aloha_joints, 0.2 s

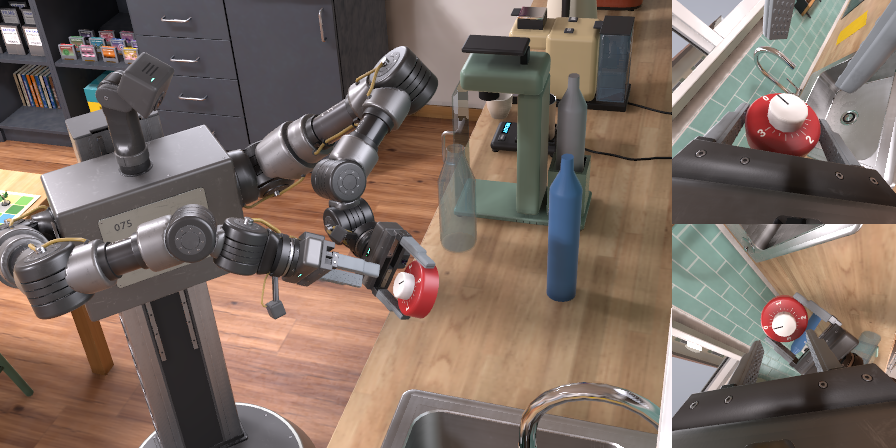R joints 112 -2 -84 71 -38 9 -125, 584 238 293, 26 85 -46, -69 -17 -71, 60. L joints -39 140 45 133 -56 -63 -65, 609 317 248, 99 9 -10, -4 -47 -88, 93. Torso joints 645. Camera 1670 -209 1228, -76 29 -58, 42 90 -10
[-0.687, 2.438, 0.779, 2.320, -0.984, -1.099, -1.135, 0.84, 1.961, -0.041, -1.472, 1.245, -0.662, 0.153, -2.183, 0.55, 0.645]

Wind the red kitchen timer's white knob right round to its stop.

[-0.686, 2.438, 0.779, 2.321, -0.985, -1.102, -1.135, 0.76, 1.941, -0.113, -1.498, 1.143, -0.634, 0.169, -2.214, 0.55, 0.645]
